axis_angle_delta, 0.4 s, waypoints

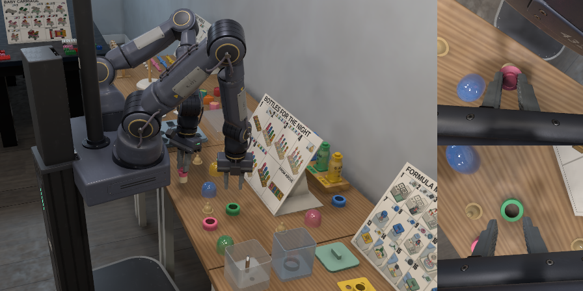R 332 -279 110, 7 13 -99, 88 -48 0, 35. L 242 -89 102, -14 -5 -99, -32 95 0, 20. Base. Camera -375 -1388 954, 44 76 -47, 87 -49 3

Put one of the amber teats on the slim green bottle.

right position: -0.1 0.1 0.1; rotation: -0.25 -0.10 0.96 0.6
left position: 0.0 -0.1 1.3; rotation: 0.18 0.33 0.93 0.8; gripper: 1.3
base: 0.0 0.0 0.0
